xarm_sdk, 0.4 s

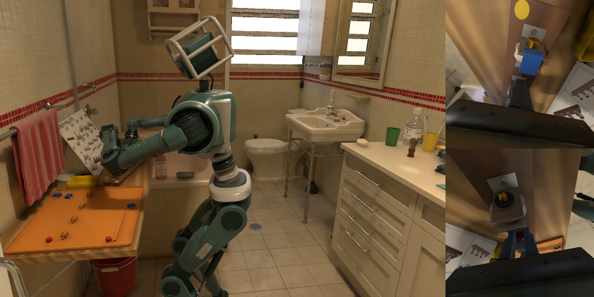R 440 -220 50, 5 56 -83, -100 8 0, 17. L 446 -156 55, -3 -39 -92, 100 -8 0, 0. Base. Camera -86 1221 590, 3 -95 -30, -100 -4 2
right.set_servo_cartesian([440.0, -220.2, 49.9, -179.9, 34.1, -94.6])
right.set_gripper_position(130)
left.set_servo_cartesian([446.4, -155.5, 54.5, -179.9, 23.0, 85.6])
left.set_gripper_position(0)
base.move(0.0, 0.0, 0.0)

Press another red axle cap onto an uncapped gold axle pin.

right.set_servo_cartesian([439.3, -222.9, 48.7, -179.8, 34.9, -94.4])
right.set_gripper_position(62)
left.set_servo_cartesian([445.9, -153.4, 54.8, -179.9, 24.0, 85.4])
